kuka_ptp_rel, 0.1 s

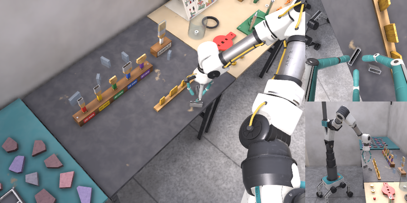R joints 39 126 -83 133 86 -42 100, 165 -590 83, 1 0 -100, 2 -100 0, 34, tips 0 -23 199, 20 12 199, -21 12 199. Torso joints 369. Base. Camera 307 160 1188, 5 -53 -84, -100 -10 0

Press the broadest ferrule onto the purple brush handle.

PTP_REL {A1 -0.01, A2 0.14, A3 -0.15, A4 0.02, A5 -0.01, A6 0.15, A7 -0.13}
GRIP(33.9)
